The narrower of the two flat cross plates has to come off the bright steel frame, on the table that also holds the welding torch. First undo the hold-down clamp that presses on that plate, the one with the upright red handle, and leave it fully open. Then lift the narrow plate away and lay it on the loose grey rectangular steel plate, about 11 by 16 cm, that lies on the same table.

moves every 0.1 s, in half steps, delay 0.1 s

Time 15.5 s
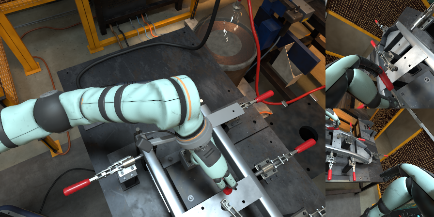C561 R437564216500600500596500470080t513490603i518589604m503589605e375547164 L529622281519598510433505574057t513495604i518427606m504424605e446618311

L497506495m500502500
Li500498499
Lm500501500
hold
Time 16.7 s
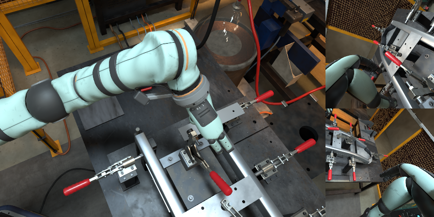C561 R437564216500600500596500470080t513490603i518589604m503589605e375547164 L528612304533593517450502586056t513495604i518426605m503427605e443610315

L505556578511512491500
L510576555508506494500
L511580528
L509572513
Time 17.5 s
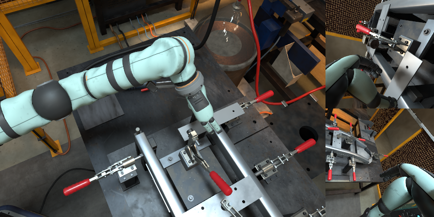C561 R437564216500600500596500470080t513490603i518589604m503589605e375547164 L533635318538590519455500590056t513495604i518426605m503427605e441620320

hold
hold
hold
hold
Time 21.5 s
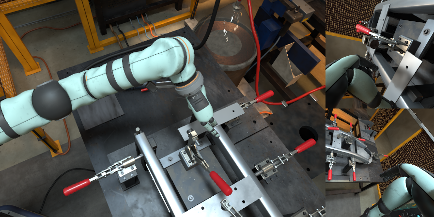C561 R437564216500600500596500470080t513490603i518589604m503589605e375547164 L533635318538590519455500589060t513510603i513411604m505464563e441620320

hold
hold
hold
hold
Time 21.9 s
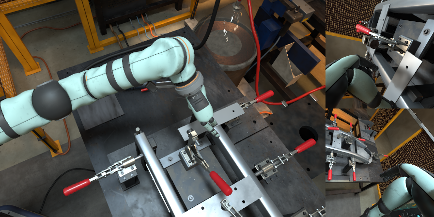C561 R437564216500600500596500470080t513490603i518589604m503589605e375547164 L533635318538590519455500589060t513510603i513411604m505464563e441620320

hold
hold
hold
hold
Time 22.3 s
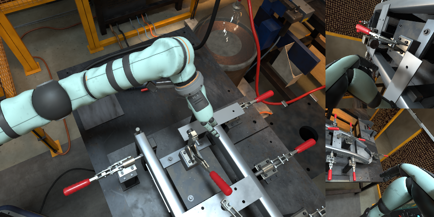C561 R437564216500600500596500470080t513490603i518589604m503589605e375547164 L533635318538590519455500589060t513510603i513411604m505464563e441620320

hold
hold
hold
hold
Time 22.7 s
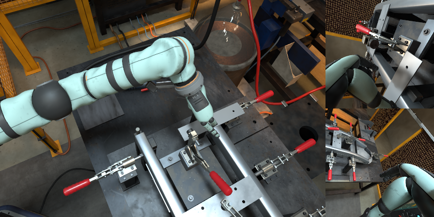C561 R437564216500600500596500470080t513490603i518589604m503589605e375547164 L533635318538590519455500589060t513510603i513411604m505464563e441620320

hold
hold
hold
L496516499t500492500i500504501
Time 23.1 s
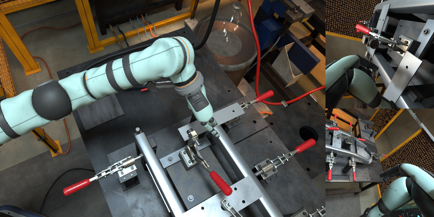C561 R437564216500600500596500470080t513490603i518589604m503589605e375547164 L533635318538590519455500589060t513510603i513411604m505464563e441620320

L496532501t500488497i500509499
L496536501t500486491i500512494
L494532498t500493494i500511490
L494528498t500496494i500503494
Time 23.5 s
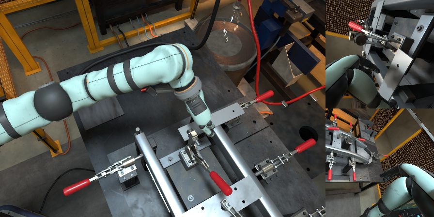C561 R437564216500600500596500470080t513490603i518589604m503589605e375547164 L533641319538590519455500589040t513497599i513424602m505464563e440624321

L494524498t500498498i500500499
L494518498t500494498i500503501m500500499
L496512499t500500499i500502498
L496508499i500501497
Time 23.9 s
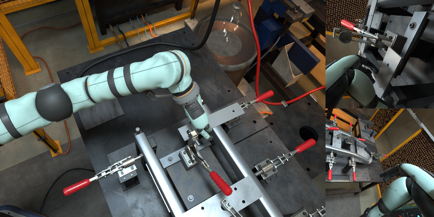C561 R437564216500600500596500470080t513490603i518589604m503589605e375547164 L532646319538590519455500590034t513492595i513428598m505463562e439628323

hold
hold
Lm500500501
Lt500498498i500502497
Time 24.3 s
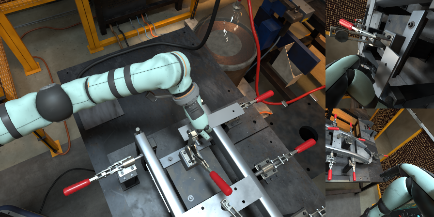C561 R437564216500600500596500470080t513490603i518589604m503589605e375547164 L532646319538590519455500590036t513495595i513427595m505464562e439628323

Lt500492496i500508496
Lt501488496i501512496
L496500499t501488497i501511498
Lt500495499i500503500
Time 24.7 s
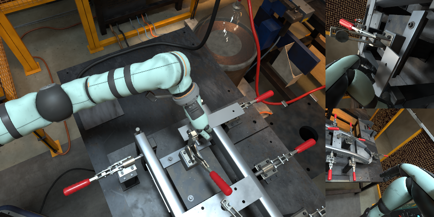C561 R437564216500600500596500470080t513490603i518589604m503589605e375547164 L532646319538590519455500590023t513486591i513436592m505464563e439628323

Lt500500499i500501499m500500499
Lt500495499i501507498m500500498
Lt501490497i502512495m501500497
Lt501488497i502513495
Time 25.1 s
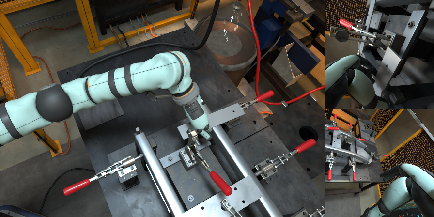C561 R437564216500600500596500470080t513490603i518589604m503589605e375547164 L532646319538590519455500590021t513484590i514438591m505463561e439628323

Lt501487496i502513495m500500497
Li502513496
Lt501487497m500500497
hold
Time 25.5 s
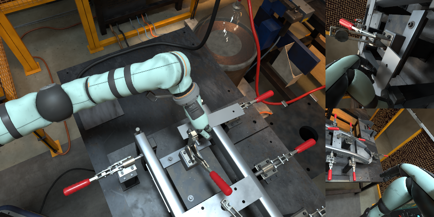C561 R437564216500600500596500470080t513490603i518589604m503589605e375547164 L532646319538590519455500590019t513483590i514439591m505463558e439628323

hold
L496498499m500500497
L494496500
L481494507
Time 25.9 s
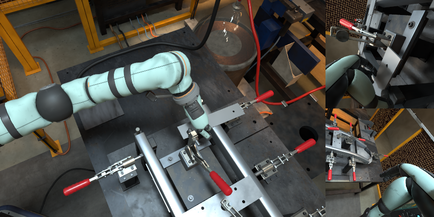C561 R437564216500600500596500470080t513490603i518589604m503589605e375547164 L532646319538590519455500590020t513483591i514439591m505463555e439628322

L467496514
L451496511500498500500m500499499
L439496502500496500500
L437496487
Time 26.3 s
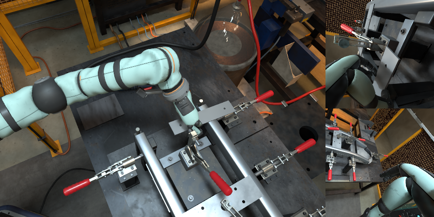C561 R437564216500600500596500470080t513490603i518589604m503589605e375547164 L525645321538590520454499589020t513484591i514439591m505463554e433630329

L439496473500498500500
L444498470498498501500
L450498471498498501500
L458500478
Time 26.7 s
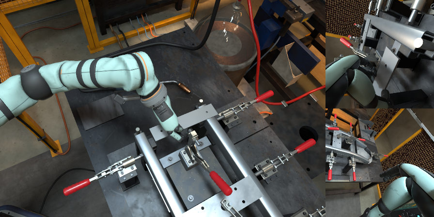C561 R437564216500600500596500470080t513490603i518589604m503589605e375547164 L511644315538590521452500588020t513484591i514439591m505462553e420632342

L469502485
L484506491
L493508496
L497506497
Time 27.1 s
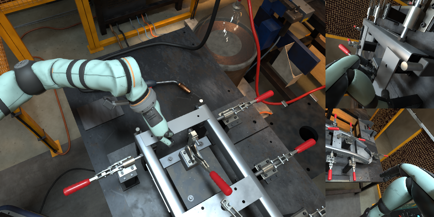C561 R437564216500600500596500470080t513490603i518589604m503589605e375547164 L508646313538590521452500588020t513484591i514439591m505462553e417633344

hold
L496498499500498500500
L496498499
L496500499500500500500
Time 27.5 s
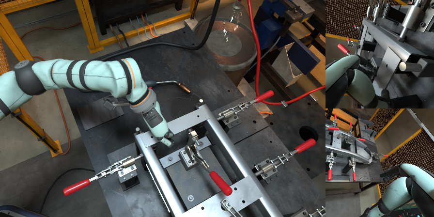C561 R437564216500600500596500470080t513490603i518589604m503589605e375547164 L508646313537590521451500587020t513484591i514439591m505462553e417633344

Lt501490497i502510497m500500499
Lt500497499i500504499m500500499
Lt500501500i500499500m500500501
Lt500501500m500500501
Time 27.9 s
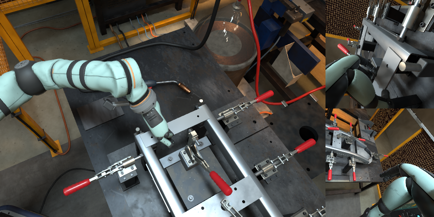C561 R437564216500600500596500470080t513490603i518589604m503589605e375547164 L508646313537590521452500588021t514484591i514438592m505462553e417633344

Lt500502500i500499500
Lt500503500i500498500
Lt499505500i499495500m500500501
Lt499507502i499492501m500501504
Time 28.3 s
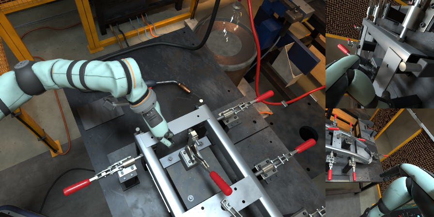C561 R437564216500600500596500470080t513490603i518589604m503589605e375547164 L508646313537590521452500588026t514488591i513435592m505462554e417633344

Lt499505501i499494501m500500505
Lm500500505
L498500499m500500505
L505500504496500507500
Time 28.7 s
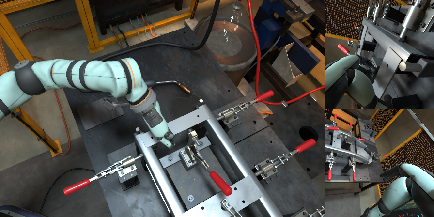C561 R437564216500600500596500470080t513490603i518589604m503589605e375547164 L508646313537590521452500588034t513492592i513429593m505463559e417633344

L512500508491502516500
L516500511490502520500
L516502511491500518500
L514502508491500516500
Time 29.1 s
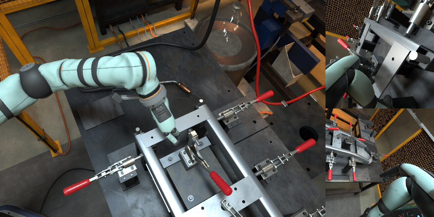C561 R437564216500600500596500470080t513490603i518589604m503589605e375547164 L511646315526595515453500588034t513493592i512429593m505463562e422631340

L510500507492502514500
L507500504495500511500
L503500503496500507500
hold
